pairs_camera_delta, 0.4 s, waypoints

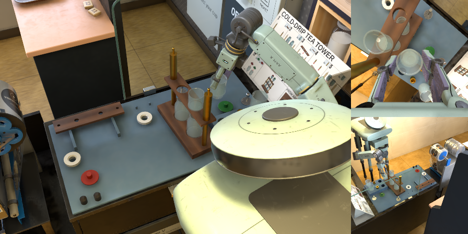R 143 -125 1272, -22 55 81, 52 -63 58, 53. Base. Camera 1111, 0 -67 -74

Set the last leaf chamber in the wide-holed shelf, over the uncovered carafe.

position x=-73 y=-54 z=-26 rotation rx=+0.2 ry=-0.1 rz=+0.1 grip=-8 | base forward=+0 left=+0 turn_left=+0.0
